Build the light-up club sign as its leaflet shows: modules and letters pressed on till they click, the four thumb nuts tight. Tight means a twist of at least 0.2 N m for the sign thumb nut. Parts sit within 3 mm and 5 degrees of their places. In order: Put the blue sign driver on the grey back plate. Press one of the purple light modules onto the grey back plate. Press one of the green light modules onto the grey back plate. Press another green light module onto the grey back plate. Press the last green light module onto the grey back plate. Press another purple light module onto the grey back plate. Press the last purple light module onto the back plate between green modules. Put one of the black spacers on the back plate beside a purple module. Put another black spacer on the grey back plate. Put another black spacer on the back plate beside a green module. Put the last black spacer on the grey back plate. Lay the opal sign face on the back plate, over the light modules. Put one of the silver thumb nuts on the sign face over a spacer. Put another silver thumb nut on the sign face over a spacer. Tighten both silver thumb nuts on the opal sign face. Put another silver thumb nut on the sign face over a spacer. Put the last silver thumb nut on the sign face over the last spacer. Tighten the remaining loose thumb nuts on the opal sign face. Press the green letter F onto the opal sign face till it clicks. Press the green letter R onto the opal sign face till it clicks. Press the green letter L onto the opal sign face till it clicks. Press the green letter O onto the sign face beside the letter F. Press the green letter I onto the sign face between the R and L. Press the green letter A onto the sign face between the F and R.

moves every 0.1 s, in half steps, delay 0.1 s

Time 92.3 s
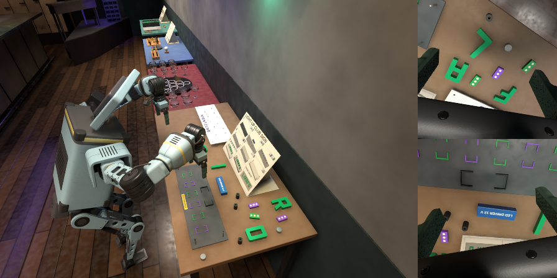C538 R476700443501600500444500583110e428656383 L423684527500600500444500583110e375663578

hold
R500506500 L500508500
R500520500e500512502 L502520500e506524501
R500532500e499522504 L502530500e506536501
R500528500e498524502 L500528500e504530501
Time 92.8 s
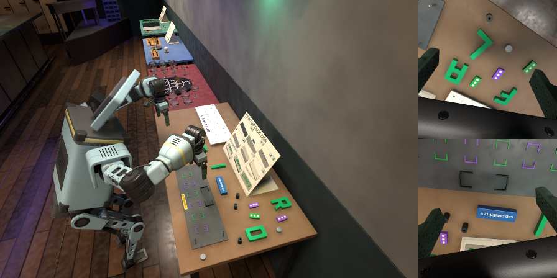C538 R476705443500600500444500583110e428659383 L423689528500600500444500583110e376667579

hold
L498500500
hold
L500502500
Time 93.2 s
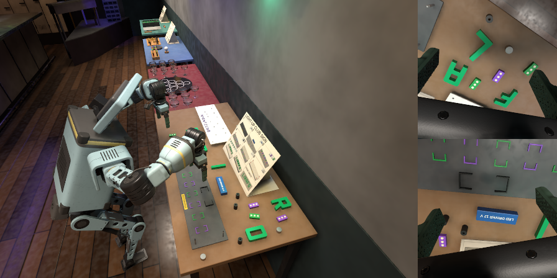C538 R476706443501600500444500583110e428660383 L423689527500600500444500583110e376668579

hold
hold
L492498511500502498500e489492514
L480498527503504496500e473482533
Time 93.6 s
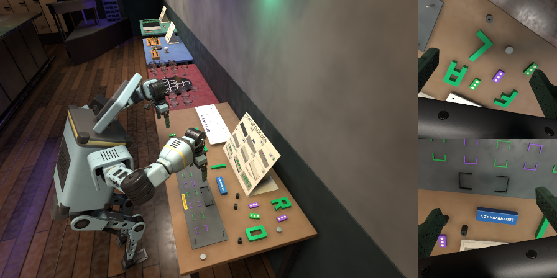C538 R476706443500600500444500583110e428660383 L422689529501600501444500583110e375668580

L466496546504506493500e452466553
L456494562504508491500e429454569
L448492575504510489500e411452573
L441492580506510489500e409470573
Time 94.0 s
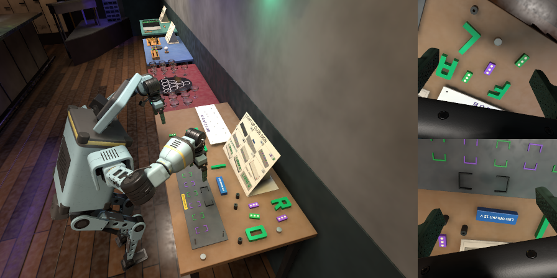C538 R476706444500600500444500583110e428660383 L412688543509599504450501587110e360659594

L440490582507510487500
L442490582507510487500
L440492582506510489500
L440492582506512489500
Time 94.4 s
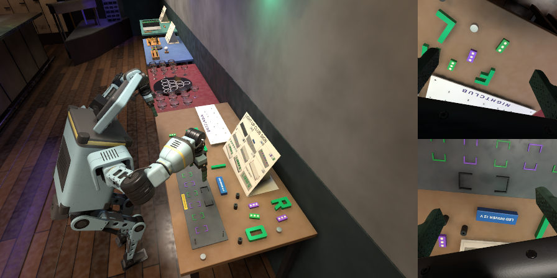C538 R476706444500600500444500583110e428660383 L398686561520598508457501590110e342661609

L440492582507512487500e405522552
L443492580507510487500
L448492571506508491500
L457494559506508493500
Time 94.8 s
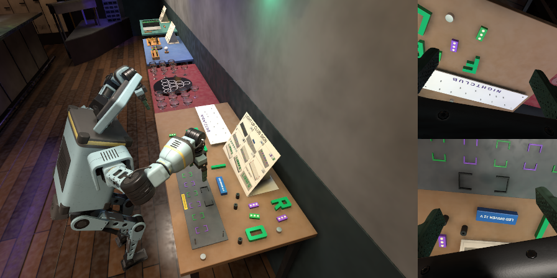C538 R475706444501600500444500583110e428660383 L386684578529595511465500594110e322666619

L471496543503506495500
L482496527503504496500
L491498514
L494500507
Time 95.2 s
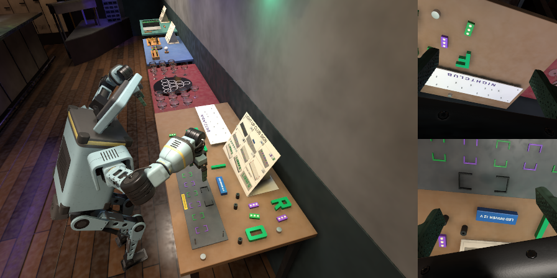C538 R476706443501600500444500583110e428660383 L383683583532594511467500594110e314670621

L497500504
L500500502500500498500
L500500500
hold
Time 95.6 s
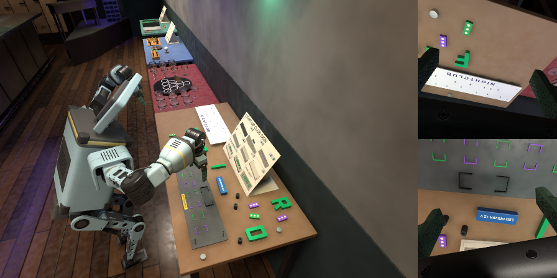C538 R476706443501600500444500583110e428660383 L382683584533594511467500594110e313670622

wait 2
R500500498502502500500
R501498496502504500500
R501498494504508499500
R500500492504510499500
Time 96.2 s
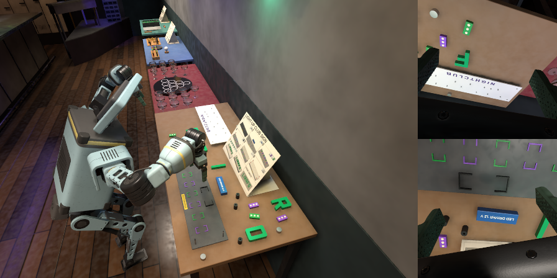C538 R476705443501600502447499585110e427662382 L382683584533594511467500594110e313670622

R500502490506512501500
R502500488508516502500
R502500488510518500500
R500502488510520500500
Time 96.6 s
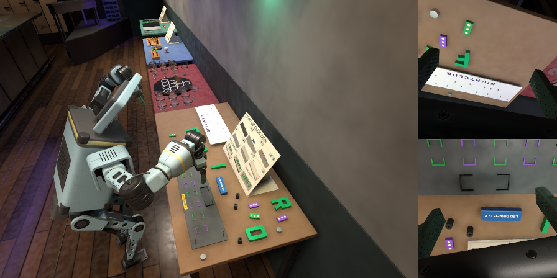C538 R476705441501600507455494589110e426666378 L382683584533594511467500594110e313670622

R500504490512520502500e492524482
R502504492514522503500e492526482
R501504494514524503500e497538483
R501506496515524505500
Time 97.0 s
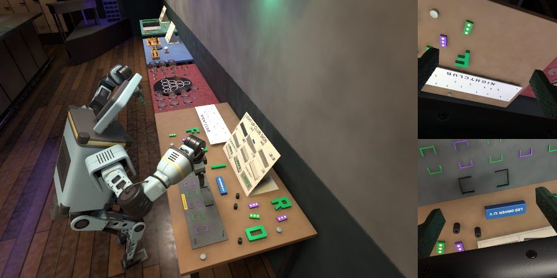C538 R476706439501599517470485594110e425674374 L382683584533594511467500594110e313670622

R502508500517524508500
R503508507517524508500
R501508513517524508500e507548495
R500510518516524510500e509552498
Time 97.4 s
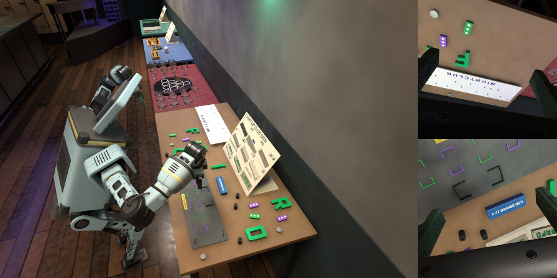C538 R477708439500595531492470595110e426685372 L382683584533594511467500594110e313670622

R501510525518522512500e517554506
R500510531518520514500e518554510
R498512538515516515500e525554517
R498512547515512515500e531548527
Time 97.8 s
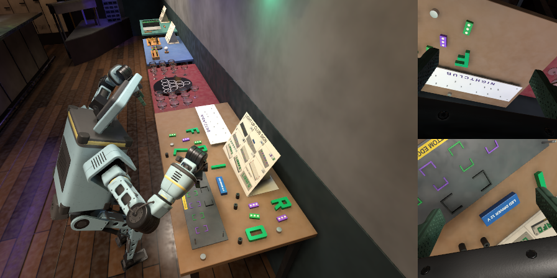C538 R477710445497591542508459591110e430697374 L382683584533594511467500594110e313670622

R497510554513510517500e534546534
R492510560508506518500e539540541
R491506565507502516500e538534545
R487504571505500515500e540526551
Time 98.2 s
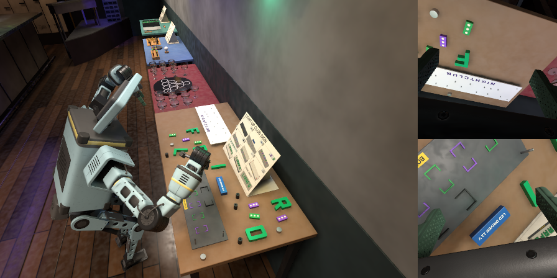C538 R475712459487586550520453586110e438706383 L382683584532594511467500594110e314670622

R485502574501498515500e542516556
R482498578497496514500e544508562
R477492581494494511500e543500566
R473486580492494507500e542490572
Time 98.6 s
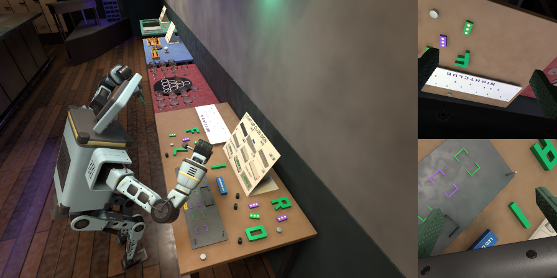C538 R471712476477585548523457587110e448708397 L383684584532594512467500594110e314670622

R470482577489494504500e537482569
R468480575487494501500e534470570 L500500500
R465476572486494499500e530462572
R463474568483494494500e526452573
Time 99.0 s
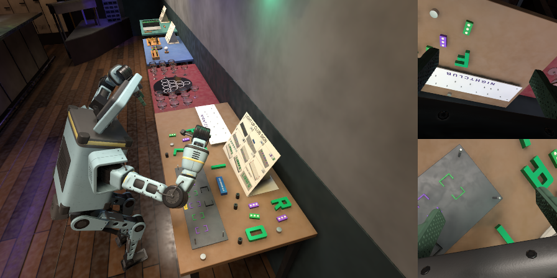C538 R465708491474588539520465592110e456702413 L383683584532594511467500594110e314670621

R465474562481496492500e520446572
R463474558480498490500e513444564
R465472552480500486500e507436563
R466472544479502481500e502436560 Le498500500
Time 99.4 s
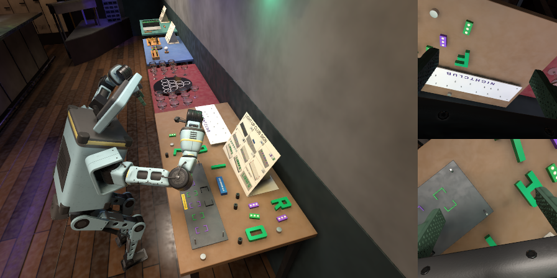C538 R456702506480595523515480597110e459689428 L383683584532594511467500594110e314670622

R470470539480504479500e495432554
R473474533480506479500e489432551
R476472528482508478500e484430546
R479474524483510476500e479430541
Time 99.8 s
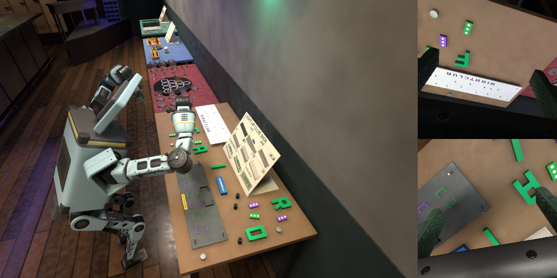C538 R451696512494599510517491598110e457674439 L382683584532594511467500594110e313670621

R484474519483510474500e476434538
R487474516485510474500e472436535
R487474512487512475500e471442531
R490474508489512475500e470446526
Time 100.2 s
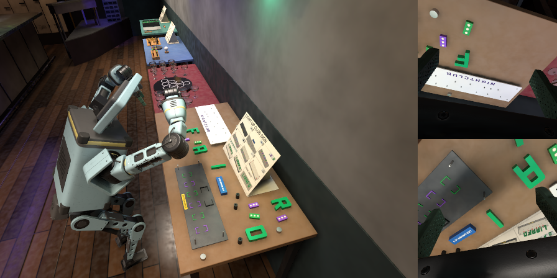C538 R447691517514599497524500597110e451660447 L382683584532594511467500594110e313670621

R493476505488512477500e469448522
R495476503490512478500e467452520
R495478503492512478500e470460516
R498478502494510480500e472464515
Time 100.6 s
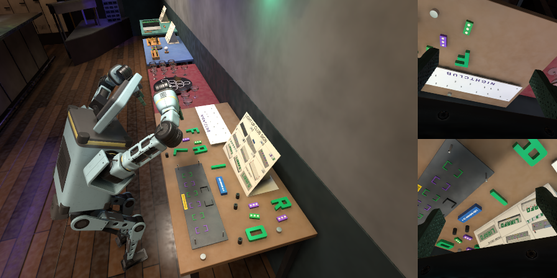C538 R446685518530594487533502594110e444650452 L382684584532594511467500594110e313670621

R498478500495510483500e473466511
R498482498495508485500e476472509
R498486498497506487500e480478508
R500488500498506489500e483482505
